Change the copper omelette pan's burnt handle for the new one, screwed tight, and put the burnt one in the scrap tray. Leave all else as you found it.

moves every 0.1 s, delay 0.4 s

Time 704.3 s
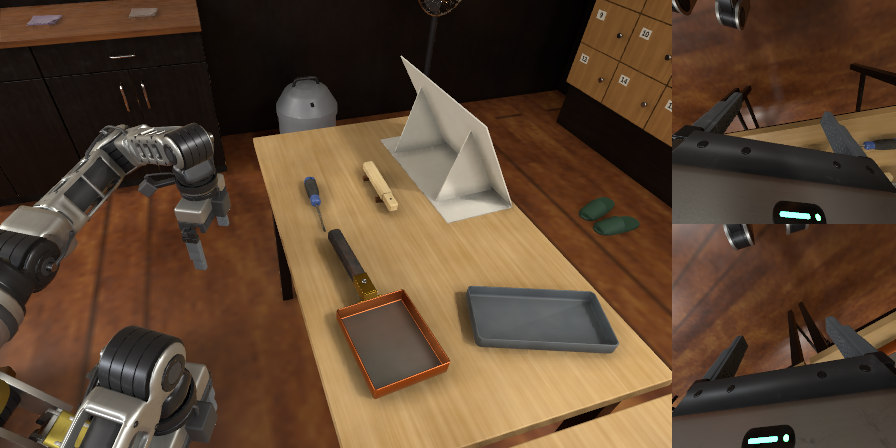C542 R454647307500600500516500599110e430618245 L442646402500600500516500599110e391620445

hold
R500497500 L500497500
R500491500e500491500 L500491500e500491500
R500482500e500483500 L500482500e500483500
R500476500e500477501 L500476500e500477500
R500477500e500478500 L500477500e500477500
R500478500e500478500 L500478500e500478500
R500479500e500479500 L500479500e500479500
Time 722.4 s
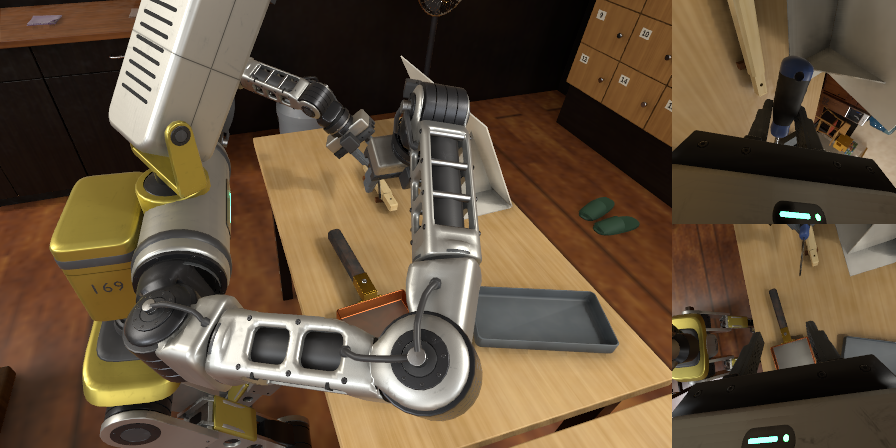C542 R522606397486585551596500526060e521587303 L530646472571570494569428492031e428602510

L515480487501506484500
L514479486501506484500
L513478485501506484500
L512476485501506484500
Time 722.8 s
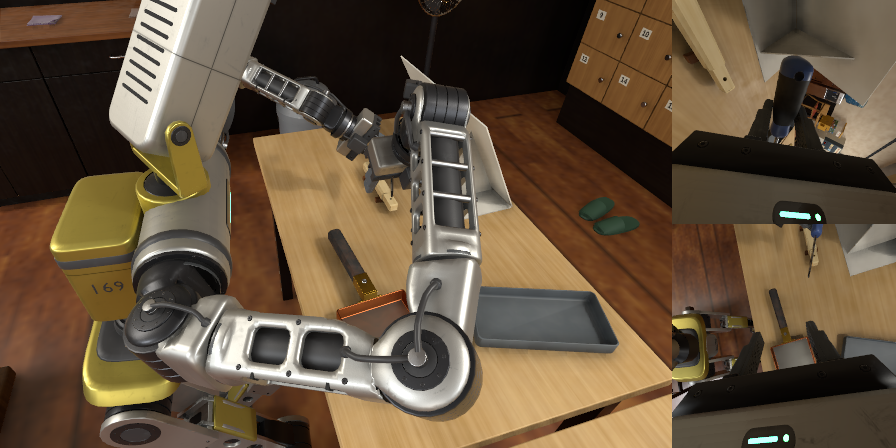C542 R522606397486585551596501526060e521587303 L538640468585552488550415486031e430599510

L510476485501506484500
L508476485501506485500
L505480488501504488500
L503486492500503492500
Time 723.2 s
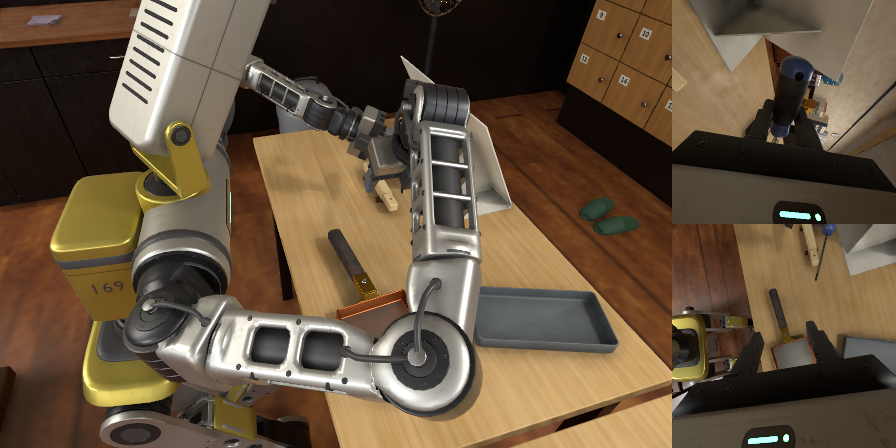C542 R522606397486585551596501526060e521587303 L544631461593531481527406481031e434599510

L502493496500502496500
L501498499
hold
hold
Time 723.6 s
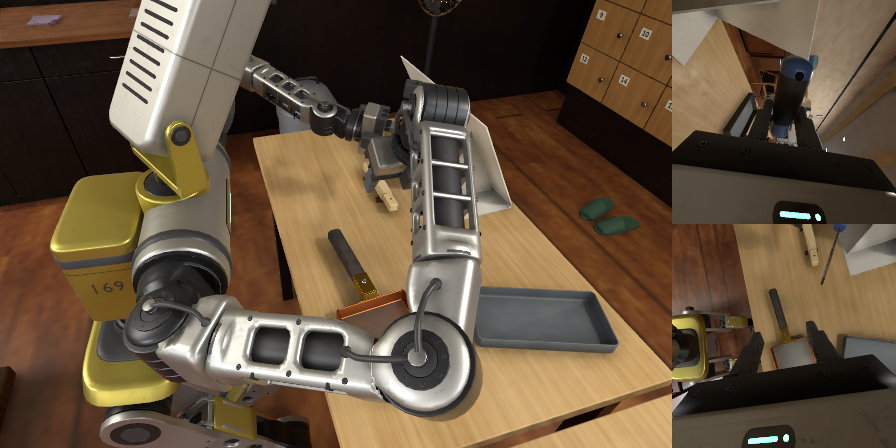C542 R522606397486585551596501526060e521587303 L548622455596511474506402479031e437600510

hold
L500500497501501500500
L499499492503504501500
L498498487506508502500
L498497485508510502500
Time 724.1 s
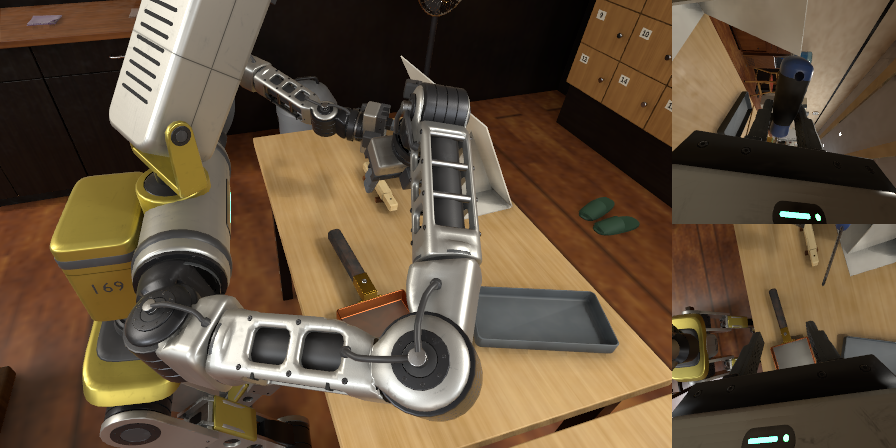C542 R522606397486585551596501526060e521587303 L548620454596508472502402479031e438601510

L497497483509512502500
L495498482510513502500
L494498480513515501500
L491498476517519500500
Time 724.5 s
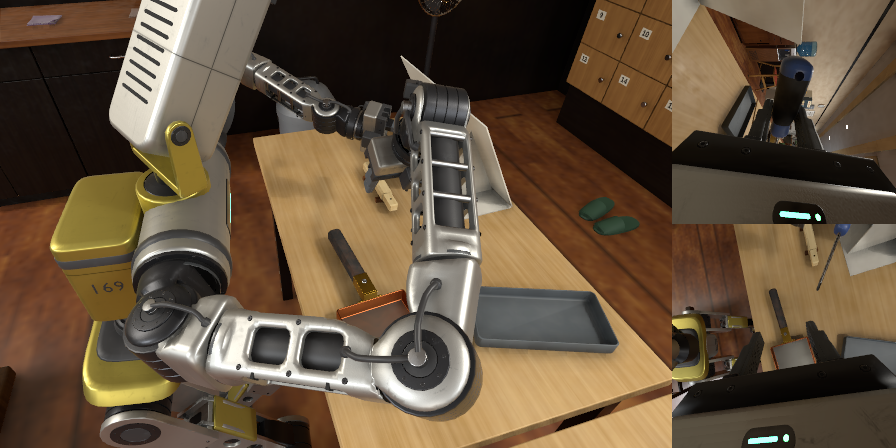C542 R522606397486585551596501526060e521587303 L548620451594511466502403474031e438599510

L488499473521523499500
L485500475523525497500e508477492
L482502476526528495500e508490496
L478504477529532490500
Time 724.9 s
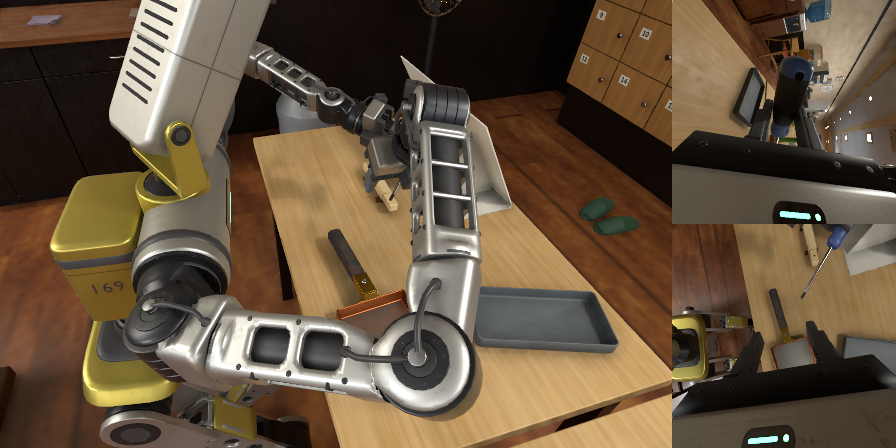C542 R522606397486585551596501526060e521587303 L545619442583521449496410456031e440592509

L475507480530534485500e510504500
L474506484527535482500
L475505489522532482500
L478505493516528483500
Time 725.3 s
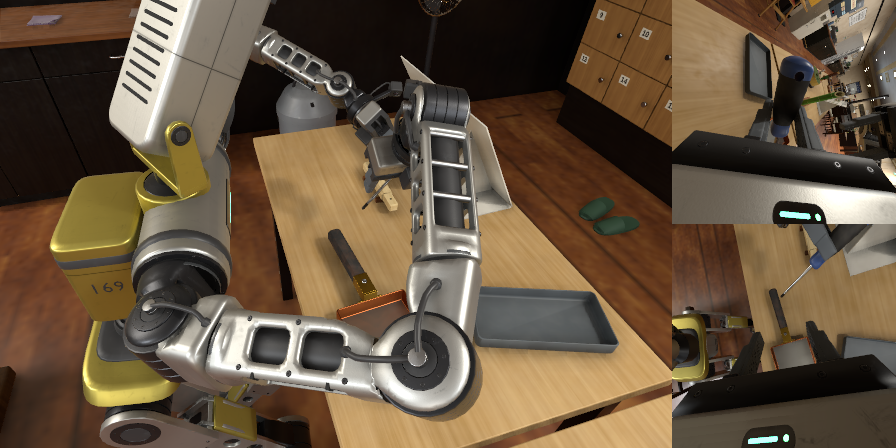C542 R522606397486585551596501526060e521587303 L538619431561540431468433433031e444583506

L480505496511524485500
L483504498508520487500
L485503499505517489500
L488502500504514492500
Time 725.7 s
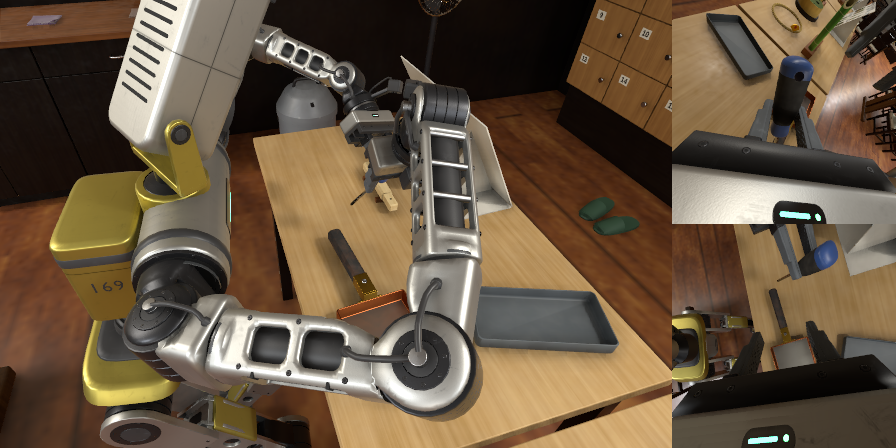C542 R522606397486585551596500526060e521587303 L529621425539553425427469439031e447584506

L491501501503510494500
L495501501501507496500
L497501500500504498500
hold
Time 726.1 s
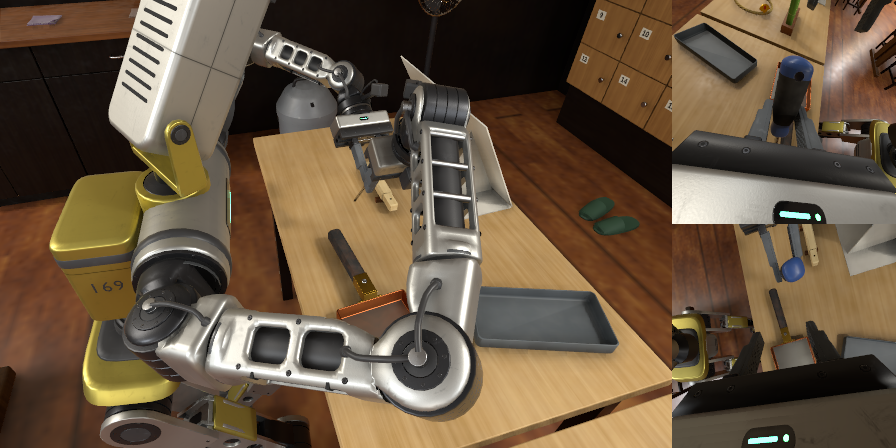C542 R522606397486585551596501526060e521587303 L520623424525557422406494466031e446588507

hold
hold
R499499509
R499498519500500500503
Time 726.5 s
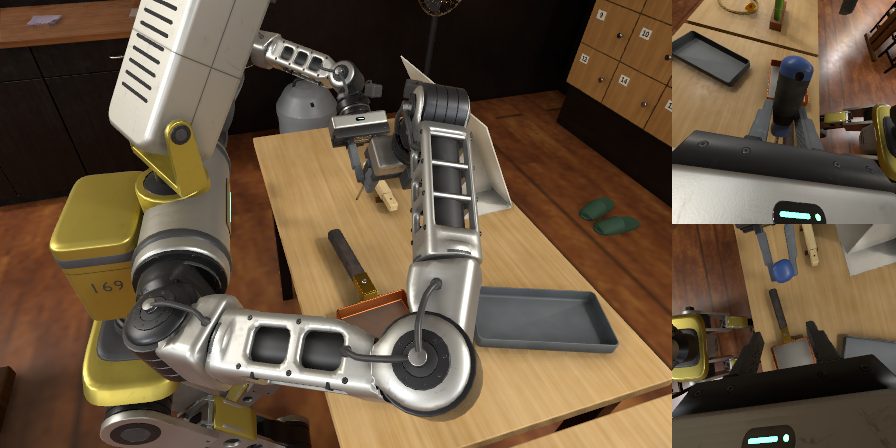C542 R522606397486585551596501526060e521587303 L518624425521557421403500474031e446589507

R498498529
R498498533500500499495
R497499532
R497499528500501500500
R498500522
